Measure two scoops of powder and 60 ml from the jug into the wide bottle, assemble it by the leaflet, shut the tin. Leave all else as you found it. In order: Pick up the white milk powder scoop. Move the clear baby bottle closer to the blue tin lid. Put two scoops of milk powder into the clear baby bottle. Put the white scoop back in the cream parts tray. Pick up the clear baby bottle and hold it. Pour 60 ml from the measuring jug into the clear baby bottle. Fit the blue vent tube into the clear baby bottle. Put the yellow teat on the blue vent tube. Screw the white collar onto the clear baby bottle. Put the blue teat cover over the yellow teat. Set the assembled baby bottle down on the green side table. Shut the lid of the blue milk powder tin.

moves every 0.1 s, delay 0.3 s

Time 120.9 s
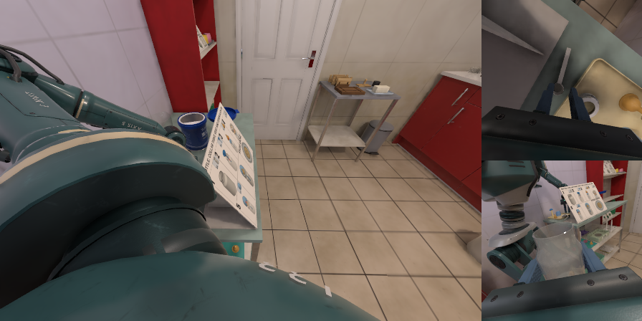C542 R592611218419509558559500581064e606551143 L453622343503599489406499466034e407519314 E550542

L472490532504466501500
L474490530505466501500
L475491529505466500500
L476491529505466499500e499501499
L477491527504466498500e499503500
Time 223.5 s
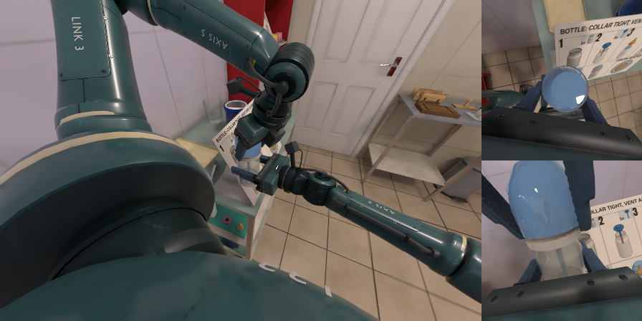C542 R501584336416512554554498584063e590561247 L508569332477591534577495564068e453491331 E550542

L501502500
L500504500
L500504500
L500504500
L500504500
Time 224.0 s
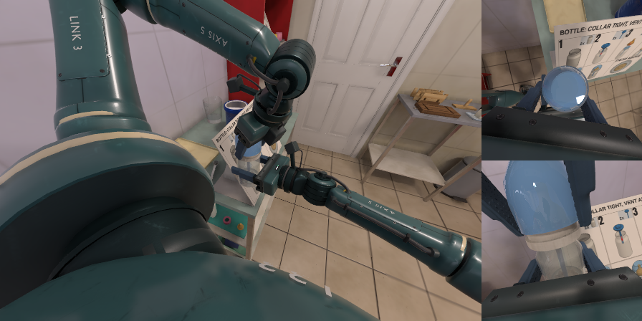C542 R501584336416512554554498584063e590561247 L508569332477591534577495564068e452490330 E550542

L500504500
L500504500
L500505500
L500506500
L499507499
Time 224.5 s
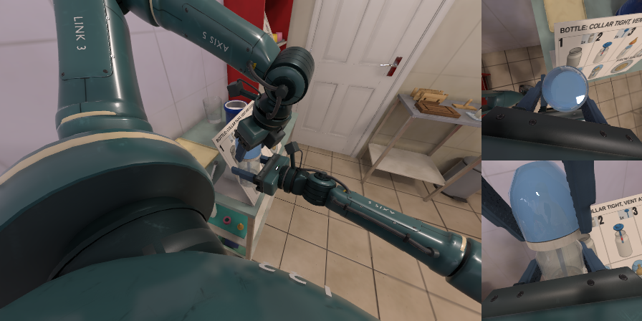C542 R501584336416512554554498584063e590561247 L508570332478591535577495564068e453491331 E550542

L499507499
L499508500
L500509500
R500499500 L500500500500500500500
hold
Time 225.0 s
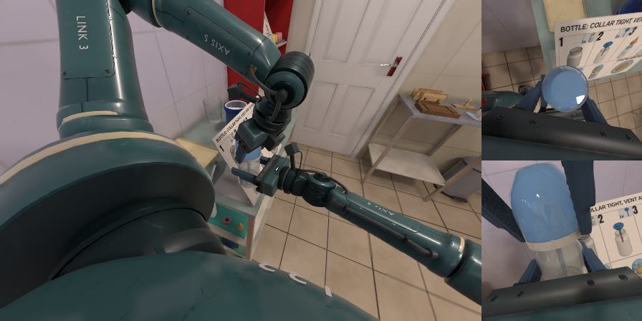C542 R501585336417512554554498584063e590562247 L508571332477591535577494564068e454490331 E550542

hold
hold
L500501500
hold
L500501500499500499500
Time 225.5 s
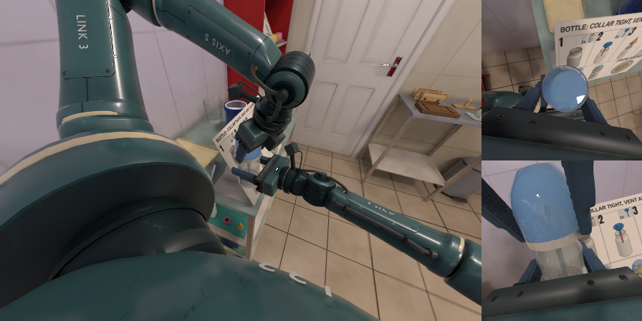C542 R501585336416512554554498584063e590562247 L508571332477591536577495564068e455490331 E550542

L500500500
L500499500
L500498500
hold
hold
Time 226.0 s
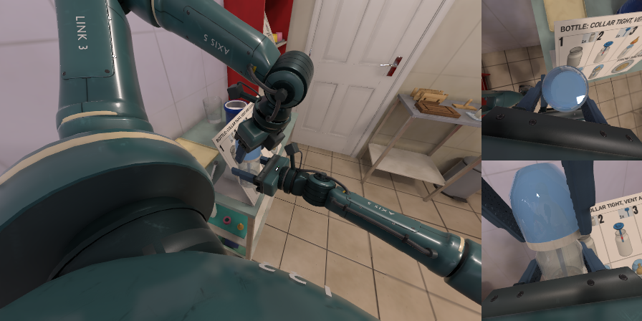C542 R501585336416512554554498584063e590562247 L508571332477591535577495564068e454490331 E550542

L500499500
hold
hold
R500501500500500500525
hold
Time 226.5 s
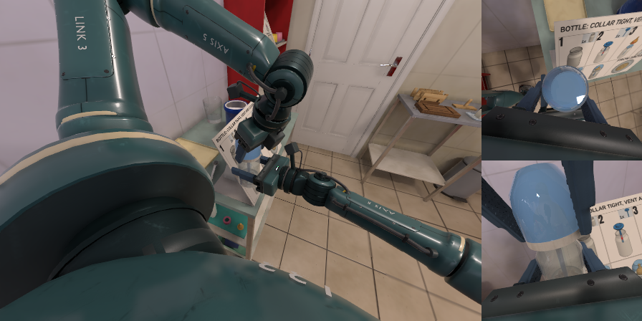C542 R501585336416512554554498584063e590561247 L508571332478591535577495564067e454491331 E550542

hold
hold
hold
hold
R506499496
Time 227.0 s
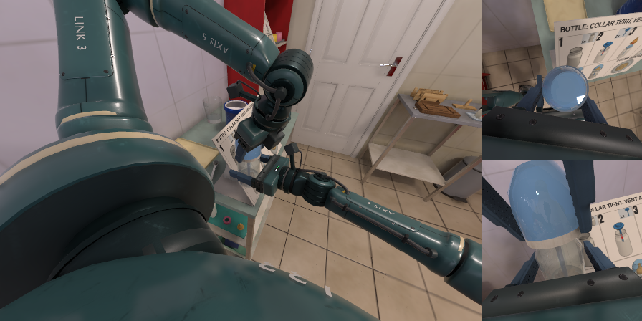C542 R501585336416512554554498584087e590561247 L508571332478591535577495564067e453491331 E550542

R516498490
R527496483 L500495499
R536495477 L500488499
R537494476 L500480501500501500500
R532495479 L499473503
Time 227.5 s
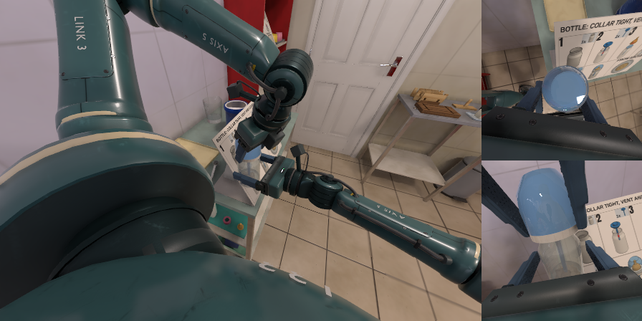C542 R505585334416512554554498584088e593561245 L508571332478591535577495564067e453491331 E550542

R521496486 L498467507500503500500
R508499494 L497464511501506500500e481503496
R501500499 L496462517501509500500e480507498
L494463522501510500500e480509498
R500500500 L493464525501510500500e481510499
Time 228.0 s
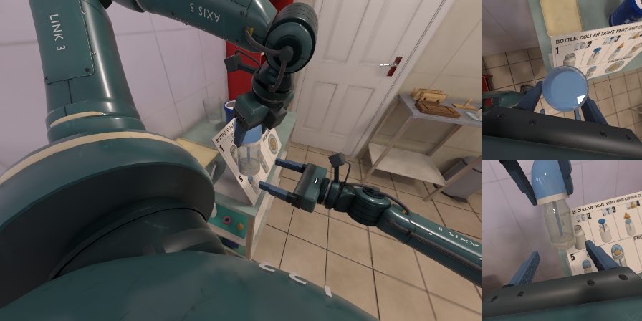C542 R520582324417512554554498584088e605558232 L508560333478591535578495562067e448490328 E550542

L491466528501510500500e484510499
L490469531501510501500e485505495
L489473533501510501500e486500490
L488477536501510500500e487500491
L487481538502510500500
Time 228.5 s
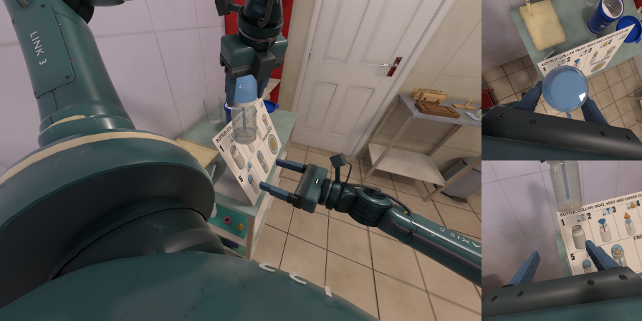C542 R521582324416512554554498584088e606558232 L504539347486591539589494546067e437495327 E550542

L486487541502510500500
L485493542501510500500
L485498542501509501500
L484502542501508501500
L485506541501508500500
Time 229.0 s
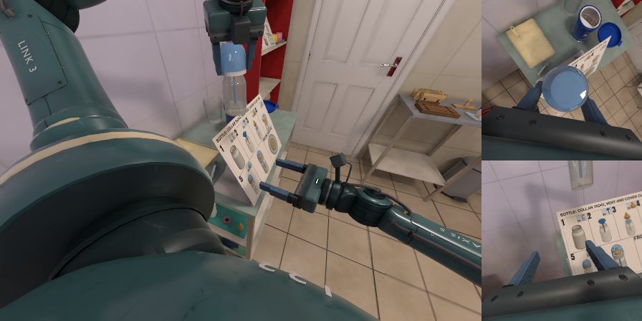C542 R521582324416512554554498584088e606558232 L497529367493591541596494529067e431498326 E550542

L485509541501508500500
L485512540502507500500
L485514540502506500500
L485517538501506500500
L486520537501506501500e501516509
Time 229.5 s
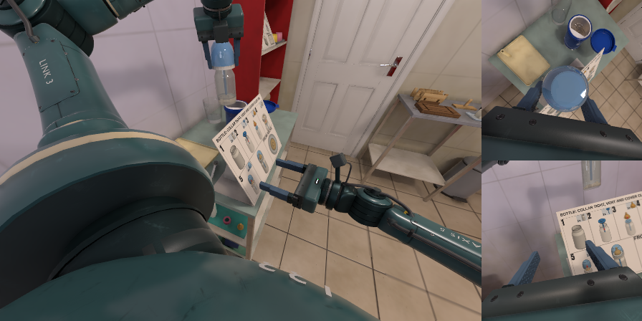C542 R521582324416512554554498584088e606558232 L489531388499591542599495514067e428507330 E550542

L487524535501505501500e501517509
L487526534501504500500
L487528532501504500500
L488530530501504500500
L489532528501504500500
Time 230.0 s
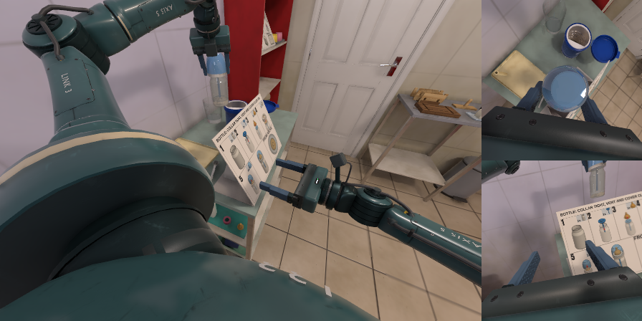C542 R521582324416512554554498584088e606558232 L481542408503590543600496503067e428515335 E550542

L490533525501503500500
L491536523501502500500
L491538521500502500500
L492539519500502500500
L493539517501502500500
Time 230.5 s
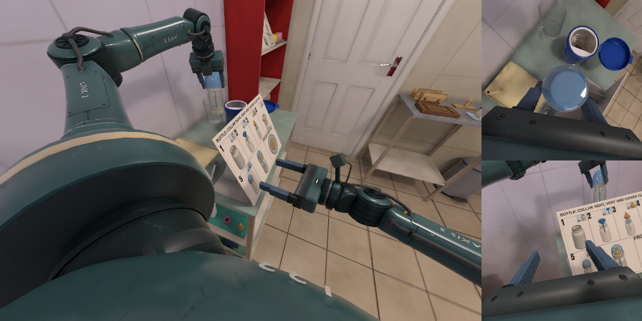C542 R521582324416512554554498584088e606558232 L475559423505590543600496496067e429521338 E550542

L494540514501502500500
L494541512
L495541511501501500500
L495541511
L495539510501501500500
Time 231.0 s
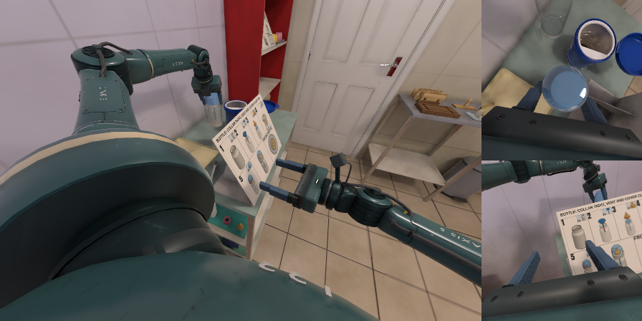C542 R521582324416512554554498584088e606558232 L471581433507590543600496492067e432526342 E550542

L496535508
L498527504
L499520501
L500511500
L501504500
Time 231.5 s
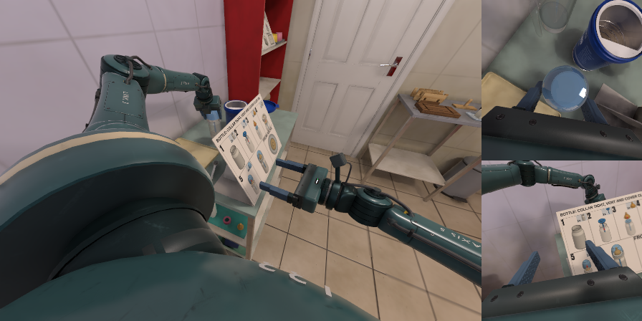C542 R521582324416512554554498584088e606558232 L469602438508590544599496491067e439530346 E550542

hold
L500499500
hold
hold
hold
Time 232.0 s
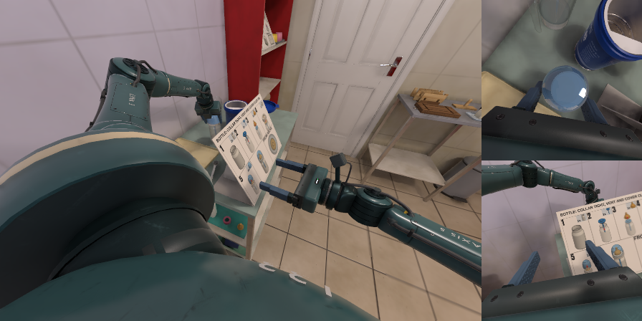C542 R521582324416512554554498584088e606558232 L469606438508590544599496491067e440532347 E550542

L500501500500500501500
L500503500
L500504500
L500504500
L500504500
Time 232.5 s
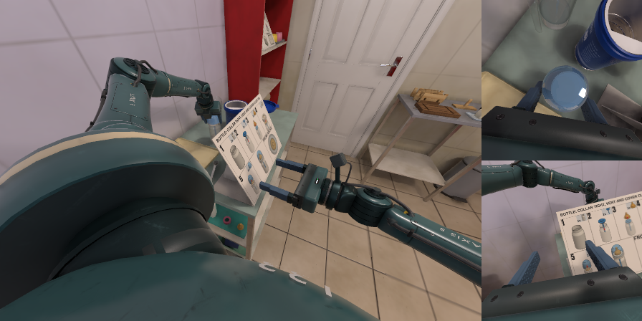C542 R521582324416512554554498584088e606558232 L469607438507590544600497491067e441532347 E550542

L500504500
L500504500
L500504500
L500499500
hold
